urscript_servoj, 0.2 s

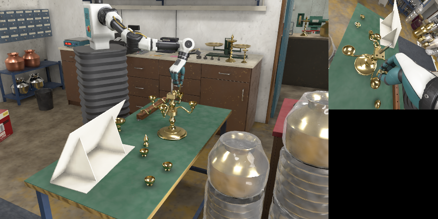R joints 6 68 65 50 -108 143, 229 -724 285, 15 2 -99, -97 -21 -15, 3, tips 18 40 124, 23 64 128, 4 51 124, -10 38 59, -21 38 54. Torso joints 461. Base. Camera -568 -2068 740, 43 83 -37, 89 -46 -1
servoj([0.1014, 1.1809, 1.1334, 0.8700, -1.8929, 2.4938])
rq_move(248)
set_thumb([0.018, 0.040, 0.124])
set_index([0.023, 0.064, 0.128])
set_middle([0.004, 0.051, 0.124])
set_ring([-0.010, 0.038, 0.059])
set_little([-0.021, 0.038, 0.054])
set_torso([0.461])
set_base([0.000, 0.000, 0.0000])

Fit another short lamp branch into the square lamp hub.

servoj([0.0888, 1.2026, 1.0798, 0.8491, -1.9544, 2.6617])
rq_move(255)
set_thumb([0.019, 0.050, 0.121])
set_index([0.022, 0.056, 0.126])
set_middle([0.005, 0.048, 0.123])
set_ring([-0.010, 0.037, 0.059])
set_little([-0.021, 0.038, 0.055])
set_base([0.000, 0.000, -0.0001])
